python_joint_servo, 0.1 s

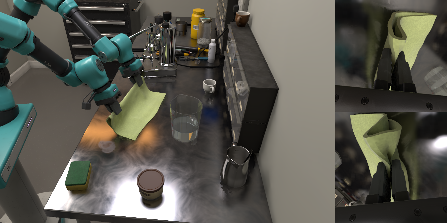R joints -22 33 122 -73 39 19, 600 -100 76, 37 -19 -91, -81 41 -42, 7. L joints -16 39 102 -34 26 105, 700 103 75, 35 -18 -92, 82 -41 39, 5. Camera 689 -921 678, 11 79 -60, 99 -14 0
right.servo_j([-0.385, 0.574, 2.135, -1.269, 0.674, 0.337])
right.gripper.move(0.007)
left.servo_j([-0.282, 0.674, 1.777, -0.592, 0.448, 1.837])
left.gripper.move(0.005)

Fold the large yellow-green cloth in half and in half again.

right.servo_j([-0.391, 0.601, 2.213, -1.328, 0.628, 0.451])
right.gripper.move(0.005)
left.servo_j([-0.252, 0.668, 1.887, -0.688, 0.398, 1.912])
